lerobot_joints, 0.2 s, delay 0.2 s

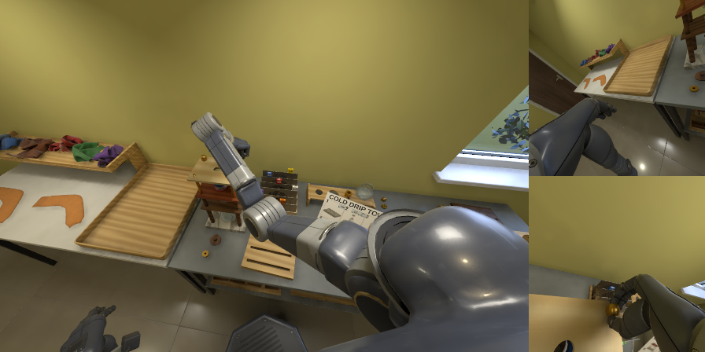R joints -15 60 3 54 -38 -100 63, 651 -176 386, 0 1 -100, 49 -87 -1, 16, tips 14 30 124, 24 62 125, 6 60 125, -10 41 57, -22 42 52. L joints 69 -40 -16 134 21 -62 -48, 297 297 254, 13 4 -99, -95 -28 -13, 96, tips 15 12 123, 21 -106 124, 4 -106 125, -13 -107 122, -28 -104 102. Torso joints 758. Base. Head -26 46. Camera 105 -35 861, 63 -30 -72, -44 -90 0
{"right_j1.pos": -15.4, "right_j2.pos": 60.2, "right_j3.pos": 3.2, "right_j4.pos": 54.4, "right_j5.pos": -38.5, "right_j6.pos": -99.7, "right_j7.pos": 62.5, "right_grip.pos": 16, "right_thumb_x.pos": 14.0, "right_thumb_y.pos": 30.4, "right_thumb_z.pos": 124.1, "right_index_x.pos": 24.1, "right_index_y.pos": 61.9, "right_index_z.pos": 124.8, "right_middle_x.pos": 6.2, "right_middle_y.pos": 60.2, "right_middle_z.pos": 124.6, "right_ring_x.pos": -10.0, "right_ring_y.pos": 41.4, "right_ring_z.pos": 56.9, "right_little_x.pos": -21.6, "right_little_y.pos": 41.6, "right_little_z.pos": 51.6, "left_j1.pos": 69.5, "left_j2.pos": -39.8, "left_j3.pos": -16.2, "left_j4.pos": 133.5, "left_j5.pos": 21.3, "left_j6.pos": -62.3, "left_j7.pos": -47.9, "left_grip.pos": 100, "left_thumb_x.pos": 15.0, "left_thumb_y.pos": 12.0, "left_thumb_z.pos": 123.1, "left_index_x.pos": 21.1, "left_index_y.pos": -105.7, "left_index_z.pos": 124.2, "left_middle_x.pos": 4.0, "left_middle_y.pos": -106.2, "left_middle_z.pos": 125.3, "left_ring_x.pos": -12.5, "left_ring_y.pos": -106.9, "left_ring_z.pos": 121.6, "left_little_x.pos": -28.2, "left_little_y.pos": -104.4, "left_little_z.pos": 102.2, "t1.pos": 757.8, "forward.pos": 0.0, "left.pos": 0.0, "turn_left.pos": 0.0, "pan.pos": -25.8, "tilt.pos": 45.7}

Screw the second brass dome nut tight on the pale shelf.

{"right_j1.pos": -16.7, "right_j2.pos": 73.0, "right_j3.pos": 6.7, "right_j4.pos": 29.3, "right_j5.pos": -44.3, "right_j6.pos": -106.6, "right_j7.pos": 91.8, "right_grip.pos": 1, "right_thumb_x.pos": 17.8, "right_thumb_y.pos": 48.4, "right_thumb_z.pos": 118.1, "right_index_x.pos": 22.4, "right_index_y.pos": 53.4, "right_index_z.pos": 122.3, "right_middle_x.pos": 6.1, "right_middle_y.pos": 52.5, "right_middle_z.pos": 121.7, "right_ring_x.pos": -10.4, "right_ring_y.pos": 41.7, "right_ring_z.pos": 56.8, "right_little_x.pos": -21.2, "right_little_y.pos": 41.6, "right_little_z.pos": 51.5, "left_j1.pos": 69.5, "left_j2.pos": -39.7, "left_j3.pos": -16.2, "left_j4.pos": 133.5, "left_j5.pos": 21.2, "left_j6.pos": -62.3, "left_j7.pos": -47.8, "left_grip.pos": 100, "left_thumb_x.pos": 15.0, "left_thumb_y.pos": 12.0, "left_thumb_z.pos": 123.1, "left_index_x.pos": 21.1, "left_index_y.pos": -105.7, "left_index_z.pos": 124.2, "left_middle_x.pos": 4.0, "left_middle_y.pos": -106.2, "left_middle_z.pos": 125.3, "left_ring_x.pos": -12.6, "left_ring_y.pos": -106.9, "left_ring_z.pos": 121.5, "left_little_x.pos": -28.2, "left_little_y.pos": -104.4, "left_little_z.pos": 102.2, "t1.pos": 757.7, "forward.pos": 0.0, "left.pos": -0.1, "turn_left.pos": 0.0, "pan.pos": -25.7, "tilt.pos": 45.7}
